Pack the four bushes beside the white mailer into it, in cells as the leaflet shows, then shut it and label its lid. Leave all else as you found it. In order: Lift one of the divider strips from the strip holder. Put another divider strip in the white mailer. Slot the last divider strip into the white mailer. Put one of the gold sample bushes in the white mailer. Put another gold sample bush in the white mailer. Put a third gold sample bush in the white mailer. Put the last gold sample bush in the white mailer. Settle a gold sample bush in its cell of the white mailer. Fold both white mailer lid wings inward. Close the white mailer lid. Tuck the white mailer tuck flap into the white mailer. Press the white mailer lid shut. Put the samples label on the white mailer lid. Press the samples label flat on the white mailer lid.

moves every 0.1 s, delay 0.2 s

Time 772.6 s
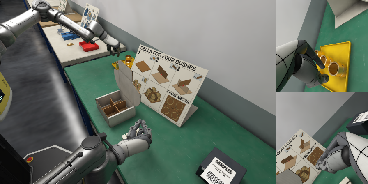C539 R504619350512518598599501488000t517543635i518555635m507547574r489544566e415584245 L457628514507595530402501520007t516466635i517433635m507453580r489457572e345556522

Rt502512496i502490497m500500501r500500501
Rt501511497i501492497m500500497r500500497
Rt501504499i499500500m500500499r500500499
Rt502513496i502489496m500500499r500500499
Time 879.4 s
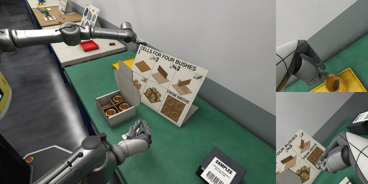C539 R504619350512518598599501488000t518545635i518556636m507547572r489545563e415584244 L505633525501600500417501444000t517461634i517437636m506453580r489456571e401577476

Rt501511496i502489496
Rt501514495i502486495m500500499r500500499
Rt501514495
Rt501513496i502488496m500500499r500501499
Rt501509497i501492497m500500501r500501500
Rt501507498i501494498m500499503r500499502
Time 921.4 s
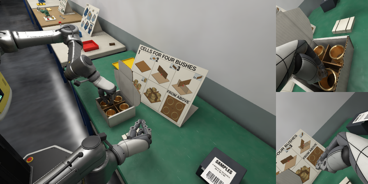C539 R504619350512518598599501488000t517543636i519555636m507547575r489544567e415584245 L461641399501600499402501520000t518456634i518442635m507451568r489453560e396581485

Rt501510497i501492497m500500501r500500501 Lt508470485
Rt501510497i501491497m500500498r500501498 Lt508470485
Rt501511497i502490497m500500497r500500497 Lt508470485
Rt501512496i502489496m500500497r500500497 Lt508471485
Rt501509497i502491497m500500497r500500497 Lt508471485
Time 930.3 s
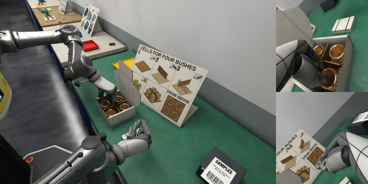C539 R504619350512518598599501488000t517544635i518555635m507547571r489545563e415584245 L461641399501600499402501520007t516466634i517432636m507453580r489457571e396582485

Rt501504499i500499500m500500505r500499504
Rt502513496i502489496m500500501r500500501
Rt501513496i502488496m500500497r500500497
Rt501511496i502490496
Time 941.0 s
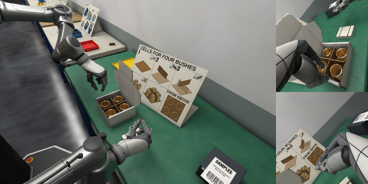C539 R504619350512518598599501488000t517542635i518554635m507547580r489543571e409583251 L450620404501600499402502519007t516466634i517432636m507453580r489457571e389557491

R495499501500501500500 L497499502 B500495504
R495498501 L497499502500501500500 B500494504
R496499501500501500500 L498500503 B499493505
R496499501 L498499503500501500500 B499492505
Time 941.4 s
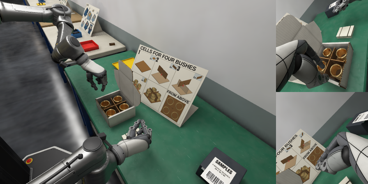C539 R504619350512518598599501488000t517542635i518554635m507547580r489543571e410583250 L450620404501600499402502519007t516466634i517432636m507453580r489457571e388556491

R494499500500501500500 L497499502500502500500 B499491506
R494498501500501500500 L497499503 B499491506
R494499501500502500500 L496499504500501500500 B499490507
R494499502 L496499504500501500500 B500490508
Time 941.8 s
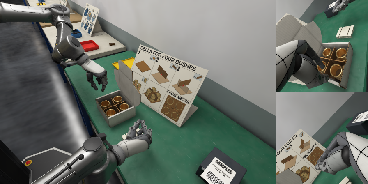C539 R504619350512518598599501488000t517542635i518554635m507547580r489543571e413582247 L450620404501600499402501520007t516466634i517432636m507453580r489457571e386556490

R493499502500501500500 L497499504500502500500 B500489508
R493499501500501500500 L497499504 B499488508
R493498501500502499500 L497499504500502500500 B499487508
R493498500500502499500 L496499504500502500500 B499487509
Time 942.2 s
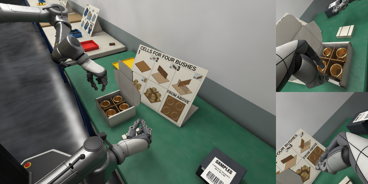C539 R504619350512518598599501488000t517542635i518554635m507547580r489543571e416582245 L450620404501600499402501520007t516466634i517432636m507453580r489457571e384556489

R492499501500502500500 L496499505500502500500 B499486510
R492499502500502500500e497503501 L496500506 B499486510
R492498502500502500500 L496500506500502500500 B499486510
R492499502500502500500 L496499505 B499485510
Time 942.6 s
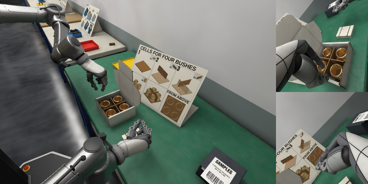C539 R504619350512519598599501488000t517542635i518555635m507547580r489543571e420582241 L450620404501600499402501520007t516466634i517432636m507453580r489457571e381555487

R491499501500502500500 L496499505500502500500 B499484511
R491499501500502500500 L496499505500503500500 B499484511
R492499501500502500500 L496499505 B498484511
R491499502500502500500 L495499506499502499500 B498483511
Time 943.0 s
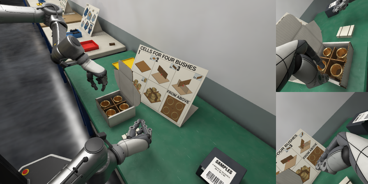C539 R504619350512518598599501487000t517542635i518555635m507547580r489543571e425582238 L450620404501600499402501519007t516466634i517432636m507453580r489457571e378554484

R491498502500502500500 L495499505499502499500 B499483512
R490498502500502499500 L496499506500503500500 B499483512
R491499501500502499500 L497500506 B499483512
R491499501500503500500 L496499506500502500500 B499482512
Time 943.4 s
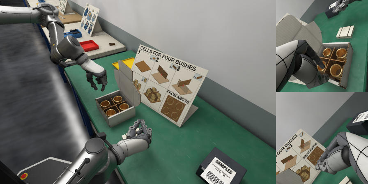C539 R504619350512519598599501488000t517542635i518555635m507547580r489543571e430582234 L450620404502600499402502519007t516466634i517432636m507453580r489457571e374554482

R491499501 L495499505500503500500 B499482512
R490499502501502500500 L496499506500503500500 B498482512
R490499502501503500500 L496499507500502500500 B498482513
R490498501500503500500 L495499506500502500500 B499482513
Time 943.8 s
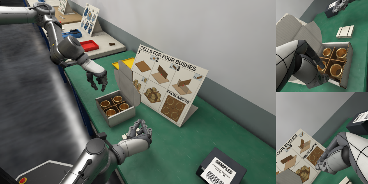C539 R504619350512519598599501488000t517542635i518555635m507547580r489543571e436583230 L450620404501600499402501520007t516466634i517432636m507453580r489457571e370552479

R490499502500502500500 L495499506500503500500 B499482513
R491500502500502500500 L496500506500503500500e497493503 B499482513
R491499502500503500500 L496499506500502500500 B499482513
R490498501 L495499506500502500500 B499482512
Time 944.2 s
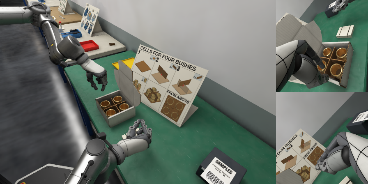C539 R504619350512518598599501488000t517542635i518555635m507547580r489543571e442584227 L450620404501600499402501520007t516466634i517432636m507453580r489457571e366551475

R490499501500502499500 L495499506500503500500 B498482512
R490499501500502499500 L495499506500503500500 B498482512
R490499501500503500500 L496498505500502500500 B499482512
R491499502 L496499505500502500500 B499482512
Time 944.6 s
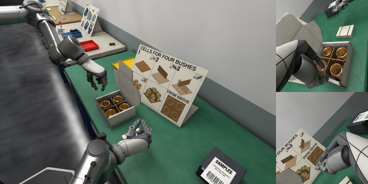C539 R504619350512518598599501488000t517542635i518555635m507547580r489543571e449586225 L450621404501600499402501520007t516466634i517432636m507453580r489457571e363549471

R491499502500502500500 L496500506500502500500 B499483512
R491499502500502500500 L496499506500502500500 B499483512
R490499501500503500500e493509502 L495499505500503499500 B499483512
R491499501 L496499505 B498484511
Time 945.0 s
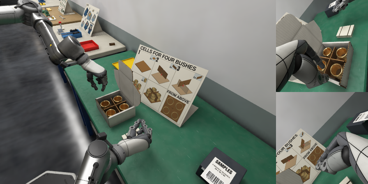C539 R504619350512518598599501488000t517542635i518555635m507547580r489543571e455588222 L450620404501600499402501519007t516466634i517432636m507453580r489457571e360547466

R492499501500502500500 L496499505499502500500 B498484511
R491499501500502500500 L496499505499502500500 B499485511
R492499501500502500500 L496500505500502500500 B499485511
R492499502500502499500 L496500505500502500500 B499485510
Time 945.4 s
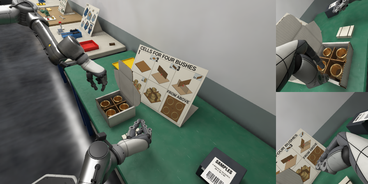C539 R504619350512518598599501488000t517542635i518555635m507547580r489543571e460591221 L450620404501600499402502519007t516466634i517432636m507453580r489457571e357546462

R492499501500502499500 L496499505500502500500 B499486509
R492499500500502500500 L496499504500502500500 B499487509
R492499501500502500500 L496499504500502500500 B499487509
R493498501500502500500 L496499504 B499487509
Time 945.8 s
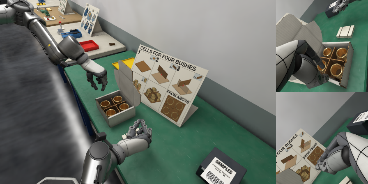C539 R504619350512519598599501488000t517542635i518555635m507547580r489543571e465593220 L450620404501600499402502520007t516466634i517432636m507453580r489457571e355544458

R494499501 L497499504500502500500 B499488508
R494499501501502500500 L497499503 B499489508
R494499501 L497499503500501500500 B499489507
R494499501500501500500 L496499503500501500500 B499490507
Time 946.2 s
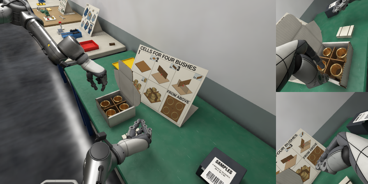C539 R504619350512519598599501488000t517542635i518555635m507547580r489543571e469595219 L450620404501600499402501520007t516466634i517432636m507453580r489457571e353543454

R494499500500501500500 L497499503500502500500 B500491507
R494498500 L497499503 B500492506
R495499501500501499500 B499492505
R496499501 L497500502500501500500 B499493505
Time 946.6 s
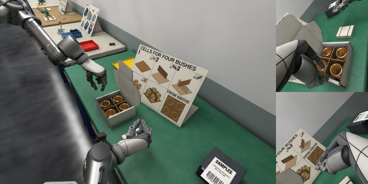C539 R504619350512518598599501488000t517542635i518555635m507547580r489543571e472597219 L450620404501600499402501520007t516466634i517432636m507453580r489457571e352542451

R496499500500501500500 L497499501 B500493505
R496499500 L498499502 B500494504
R497499501500501500500 L498500502 B499495503
R497499500 L498500501500501500500 B499496502
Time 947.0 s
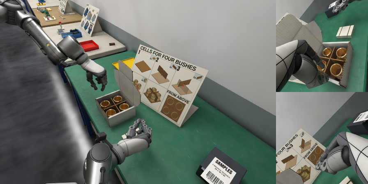C539 R504619351512518598599501488000t517542635i518555635m507547580r489543571e474599219 L450620404501600499402501519007t516466634i517432636m507453580r489457571e351541449

R496498500 L497499500 B500497502
B500498502
R498499500
hold
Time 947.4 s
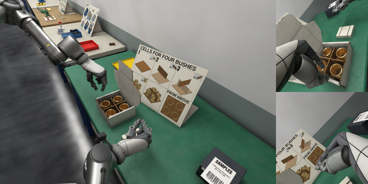C539 R504619350512518598599501488000t517542635i518555635m507547580r489543571e476599218 L450620404501600499402501520007t516466634i517432636m507453580r489457571e351540448

hold
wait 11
Rt501505499i500499500
hold
Rt501511497i501492498m500500499r500500499
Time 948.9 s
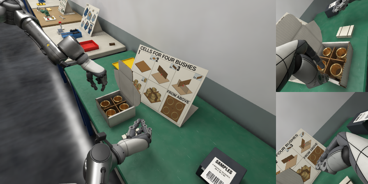C539 R504619350511518598599501488000t517542635i518555635m507547580r489543571e476599218 L450620404501600499402501519007t516466634i517432636m507453580r489457571e351540448

Rt502511497i502490497m500500496r500500497
Rt501510497i501491497
Rt501507498i501495498m500500497r500500497
Rt501508497i501493498
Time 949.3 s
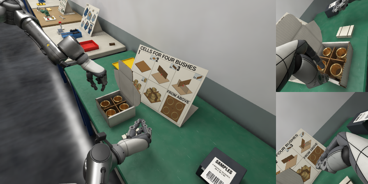C539 R504619350511518598599501488000t517544635i518555636m507547579r489544570e476599218 L450620404501600499402501519007t516466634i517432636m507453580r489457571e351540448

Rt501510497i501491497m500500499r500501499
Rt501512496i502488496m500500498r500501498
Rt501510497i502490497m500500497r500501497
Rt501509497i501492497
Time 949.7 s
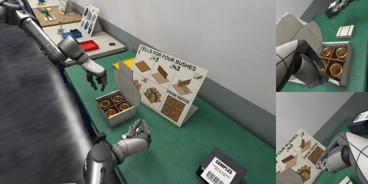C539 R504619350511518598599501488000t518545635i518557636m507547576r489544567e476599218 L450620404501600499402501519007t516466634i517432636m507453580r489457571e350540448

Rt501507498i501494498m500501500r499500500
Rt500502499i500499500m500500503r500499503
Rm500500505r500499504
Rm500499505r500499504
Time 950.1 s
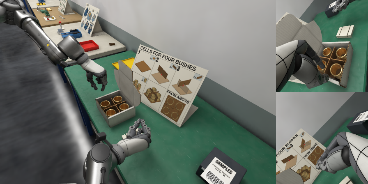C539 R504619350511518598599501488000t517543635i518555635m507547573r489545564e476599218 L450620404501600499402501519007t516466634i517432636m507453580r489457571e350540448

Rt502513496i502489496m500500501r500500501
Rt502514496i502488496m500500497r500501497
Rt501509498i501493498r500500497
Rt501503499i500501500m500500499r500500499
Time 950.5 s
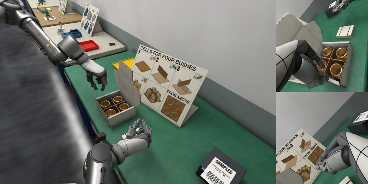C539 R504619350511518598599501488000t517543635i518555636m507547578r489543569e476599218 L450620404501600499402501519007t516466634i517432636m507453580r489457571e351540448

Rm500500502r500500503
Rm500500504r500500504
hold
Rm500500502r500500502
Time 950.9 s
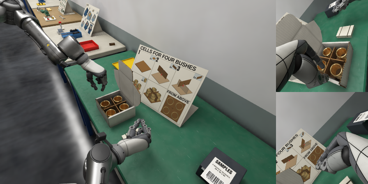C539 R504619350511518598599501488000t517542635i518555635m507547576r489544567e476599218 L450620404501600499402501519007t516466634i517432636m507453580r489457571e351540448

Rm500500501
Rm500500501
hold
Rm500500501
hold
hold
hold
Rr500499501
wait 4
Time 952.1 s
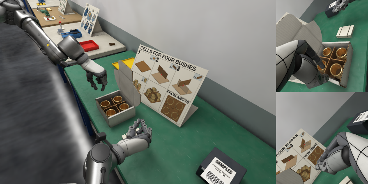C539 R504619350511518598599501488000t517542635i518555635m507547580r489543572e476599218 L450620404501600499402501519007t516466634i517432636m507453580r489457571e351540448

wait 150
Ri500499500
Rt501505499
Rt501511497i501492498m500500499r500501499
Rt502514496i502488496m500500496r500500497
Rt501511496i501490496r500500497
Rt501506498i500496499m500500496r500500497
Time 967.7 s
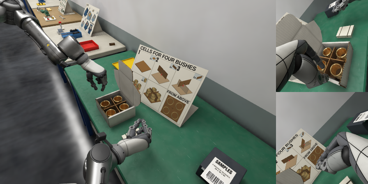C539 R504619350511518598599501488000t517544635i518556636m507547580r489543571e476599218 L450620404501600499402501519007t516466634i517432636m507453580r489457571e351540448

Rt501502499i499500500m500500499
Ri500501500m500500502r500500501
Rt501511497i501492498
Rt502514496i502488496m500500498r500501498
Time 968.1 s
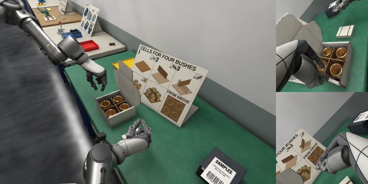C539 R504619350511518598599501488000t517543635i518555636m507547576r489544568e476599218 L450620404501600499402501519007t516466634i517432636m507453580r489457571e351540448

Rt501511497i501492497r500501497
Rt501511497i502490497r500500497
Rt500504499i500498500m500500498r500500499
Rt501503499i500501500m500500502r500500502
